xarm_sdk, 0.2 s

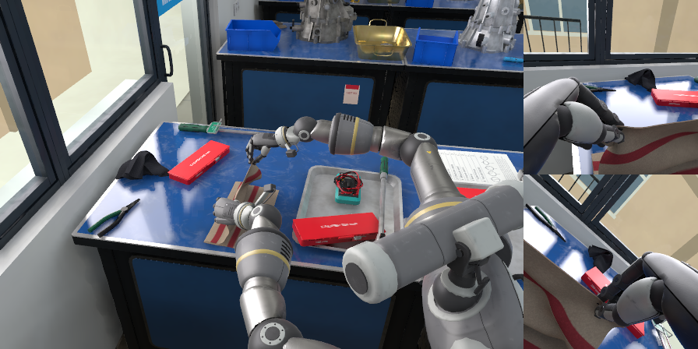R 732 -583 132, 40 -3 -92, 91 -8 40, 0, tips 14 30 106, 21 41 105, 5 41 105, -9 36 47, -18 35 42. L 749 -350 131, 17 -73 -66, -98 -3 -21, 0, tips 11 -33 106, 18 -42 106, 3 -41 106, -10 -38 103, -23 -40 92. Camera 502 497 845, 15 -81 -57, -98 -18 0
right.set_servo_cartesian([732.4, -583.4, 131.6, 156.4, -0.2, 85.0])
right.set_gripper_position(0)
right.move_thumb(13.9, 30.2, 105.5)
right.move_index(20.8, 41.1, 105.3)
right.move_middle(5.2, 40.9, 105.2)
right.move_ring(-8.5, 36.2, 46.9)
right.move_little(-18.3, 34.9, 42.4)
left.set_servo_cartesian([748.6, -349.8, 131.1, -161.9, -46.2, -101.4])
left.set_gripper_position(0)
left.move_thumb(10.9, -32.7, 106.0)
left.move_index(17.6, -42.3, 105.5)
left.move_middle(3.5, -41.4, 105.7)
left.move_ring(-10.4, -38.2, 102.7)
left.move_little(-22.7, -39.8, 91.9)

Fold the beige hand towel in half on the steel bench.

right.set_servo_cartesian([751.0, -584.8, 163.6, 155.7, -0.1, 85.0])
right.move_thumb(13.8, 46.8, 99.8)
right.move_index(18.1, 34.0, 102.8)
right.move_middle(4.5, 34.7, 101.9)
right.move_ring(-9.0, 35.8, 46.5)
right.move_little(-18.0, 34.9, 42.4)
left.set_servo_cartesian([765.2, -350.6, 161.4, -166.1, -54.1, -98.7])
left.move_thumb(14.0, -52.8, 99.3)
left.move_index(17.0, -32.2, 101.5)
left.move_middle(3.9, -36.7, 103.5)
left.move_ring(-10.4, -37.9, 102.6)
left.move_little(-22.8, -39.7, 91.9)
